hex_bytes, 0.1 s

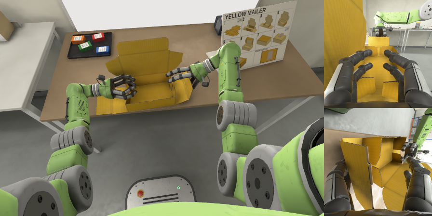R 78 610 481, -78 62 -14, -61 -79 -11, 126, tips 18 -74 146, 18 74 146, -18 74 146, -18 -75 146. L -136 593 460, 99 2 17, 17 2 -99, 26, tips 19 21 147, 18 -21 147, -18 -21 146, -18 21 147. Base. Camera 1429, 0 87 50, 100 0 0

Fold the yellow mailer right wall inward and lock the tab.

7FF844804800800800000800800800800800800800800800800800800800800800800800800CBB800800800800800800800800800800800800800800800
